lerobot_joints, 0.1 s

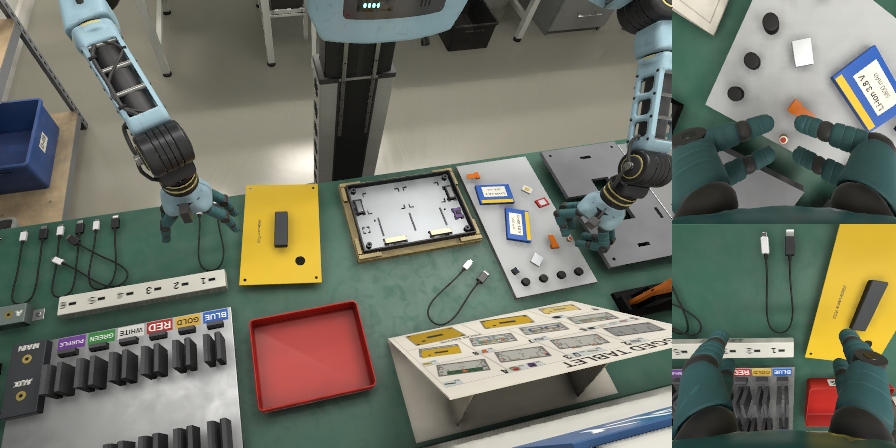R joints 74 92 -98 114 80 -68 -66, 358 -420 941, 0 0 -100, 0 100 0, 112, tips 19 -66 131, 19 66 131, -19 66 131, -19 -66 131. L joints 70 63 -106 78 -81 46 -140, 482 379 843, 12 -19 -97, -86 -51 0, 17, tips 19 16 109, 19 -16 109, -19 -16 109, -19 16 109. Torso joints 800. Base. Camera 801 -273 1631, -49 14 -86, 20 98 5
{"right_j1.pos": 74.0, "right_j2.pos": 91.6, "right_j3.pos": -97.6, "right_j4.pos": 114.2, "right_j5.pos": 80.2, "right_j6.pos": -68.3, "right_j7.pos": -65.5, "right_grip.pos": 100, "right_thumb_x.pos": 18.6, "right_thumb_y.pos": -65.9, "right_thumb_z.pos": 131.1, "right_index_x.pos": 18.6, "right_index_y.pos": 65.7, "right_index_z.pos": 131.2, "right_middle_x.pos": -18.6, "right_middle_y.pos": 65.7, "right_middle_z.pos": 131.2, "right_ring_x.pos": -18.6, "right_ring_y.pos": -65.8, "right_ring_z.pos": 131.2, "left_j1.pos": 70.2, "left_j2.pos": 63.3, "left_j3.pos": -105.6, "left_j4.pos": 78.3, "left_j5.pos": -80.6, "left_j6.pos": 46.4, "left_j7.pos": -139.9, "left_grip.pos": 15, "left_thumb_x.pos": 18.6, "left_thumb_y.pos": 16.5, "left_thumb_z.pos": 109.0, "left_index_x.pos": 18.6, "left_index_y.pos": -16.4, "left_index_z.pos": 109.0, "left_middle_x.pos": -18.6, "left_middle_y.pos": -16.3, "left_middle_z.pos": 109.1, "left_ring_x.pos": -18.6, "left_ring_y.pos": 16.4, "left_ring_z.pos": 109.1, "t1.pos": 800.0, "forward.pos": 0.0, "left.pos": 0.0, "turn_left.pos": 0.0}

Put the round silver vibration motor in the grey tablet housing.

{"right_j1.pos": 74.0, "right_j2.pos": 91.5, "right_j3.pos": -97.6, "right_j4.pos": 114.1, "right_j5.pos": 80.2, "right_j6.pos": -68.4, "right_j7.pos": -65.5, "right_grip.pos": 100, "right_thumb_x.pos": 18.6, "right_thumb_y.pos": -65.8, "right_thumb_z.pos": 131.2, "right_index_x.pos": 18.6, "right_index_y.pos": 65.7, "right_index_z.pos": 131.2, "right_middle_x.pos": -18.6, "right_middle_y.pos": 65.7, "right_middle_z.pos": 131.2, "right_ring_x.pos": -18.6, "right_ring_y.pos": -65.7, "right_ring_z.pos": 131.2, "left_j1.pos": 69.2, "left_j2.pos": 62.4, "left_j3.pos": -105.6, "left_j4.pos": 76.9, "left_j5.pos": -80.1, "left_j6.pos": 45.5, "left_j7.pos": -140.7, "left_grip.pos": 15, "left_thumb_x.pos": 18.6, "left_thumb_y.pos": 16.1, "left_thumb_z.pos": 109.0, "left_index_x.pos": 18.6, "left_index_y.pos": -16.1, "left_index_z.pos": 108.9, "left_middle_x.pos": -18.6, "left_middle_y.pos": -16.1, "left_middle_z.pos": 108.9, "left_ring_x.pos": -18.6, "left_ring_y.pos": 16.1, "left_ring_z.pos": 109.0, "t1.pos": 800.0, "forward.pos": 0.1, "left.pos": 0.0, "turn_left.pos": 0.0}
